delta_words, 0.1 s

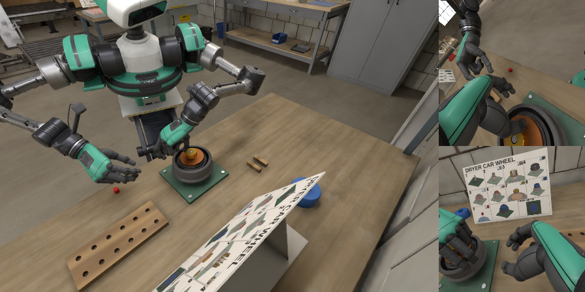R -251 477 424, 65 67 36, 48 0 -87, 28, tips 15 25 125, 23 68 126, 6 68 126, -10 41 66, -21 39 60. L -142 496 511, 0 100 0, 95 0 32, 55, tips 20 -17 125, 24 -86 126, 6 -86 125, -10 -40 66, -21 -39 60. Base. Camera 1471, 0 68 74, 100 0 0

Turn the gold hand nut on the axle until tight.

R right 0t500500500m500500500r500500499l500500500 L right 17 down 1 ccw 6 open 10t498510500i500500500m500500500r500500499l500500500 B500500500
